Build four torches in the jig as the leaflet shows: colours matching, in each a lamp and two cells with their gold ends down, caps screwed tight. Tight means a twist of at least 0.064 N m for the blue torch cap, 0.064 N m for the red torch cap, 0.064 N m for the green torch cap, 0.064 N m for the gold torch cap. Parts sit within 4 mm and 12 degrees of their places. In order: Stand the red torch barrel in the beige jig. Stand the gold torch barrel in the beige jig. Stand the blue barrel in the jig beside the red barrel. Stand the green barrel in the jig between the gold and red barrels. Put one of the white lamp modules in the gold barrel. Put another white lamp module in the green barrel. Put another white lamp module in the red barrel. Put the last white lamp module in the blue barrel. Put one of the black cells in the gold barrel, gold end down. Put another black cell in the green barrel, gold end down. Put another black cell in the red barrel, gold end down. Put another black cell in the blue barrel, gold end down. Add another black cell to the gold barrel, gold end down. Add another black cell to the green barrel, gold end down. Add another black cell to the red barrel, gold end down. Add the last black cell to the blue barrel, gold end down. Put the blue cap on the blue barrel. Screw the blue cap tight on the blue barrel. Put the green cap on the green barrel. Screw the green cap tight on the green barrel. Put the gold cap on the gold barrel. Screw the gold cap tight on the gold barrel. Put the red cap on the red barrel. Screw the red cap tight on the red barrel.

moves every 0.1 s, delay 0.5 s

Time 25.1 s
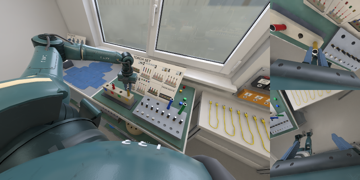C545 R624525250500600501579500439110e608490179 L492609363499600499597501474018e425533338 E538544

L500499500500500500518
hold
hold
hold
hold
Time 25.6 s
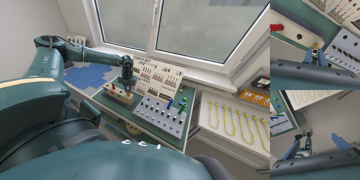C545 R624525250500600501579500439110e608490179 L491612363499600499597501474018e425533338 E538544

hold
L501490500
L505480499500498500500
L523478494500494500500e515489506
L541484490500490500500e533485513
L552490487500488501500
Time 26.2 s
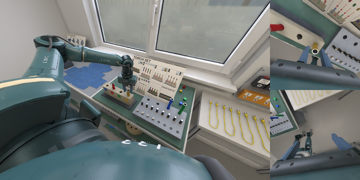C545 R624525250500600501579500439110e608490179 L491612363499600499597501474036e425533338 E538544

L554494487500488500500
L554497486501488500500
L554498486501488500500
L555499487501488499500e553494504
L555501487500488499500
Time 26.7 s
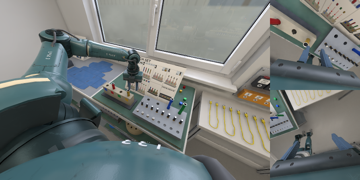C545 R624525250501600501579500439110e607490179 L503604361499600499599501484036e431529341 E538544

L555501487500488499500
L554502486501488500500
L553505487501488500500
L551507488501488499500
L538509491501488499500
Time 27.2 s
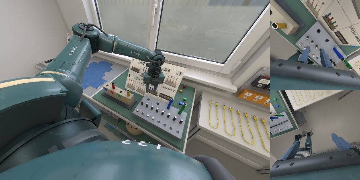C545 R624525250501600501579500439110e607489179 L532602353499600500600501506036e458525346 E538544

L524509494501489499500
L511506498500493499500
hold
hold
hold
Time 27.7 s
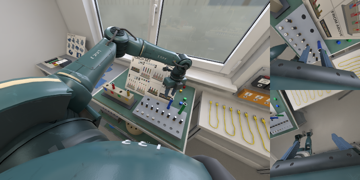C545 R624525250500600501579500439110e607489179 L561605346499600500595501530036e489529342 E538544

hold
L500507500500499500500
L500515500500498500500
L499519500500498500500
L500516500500498500500
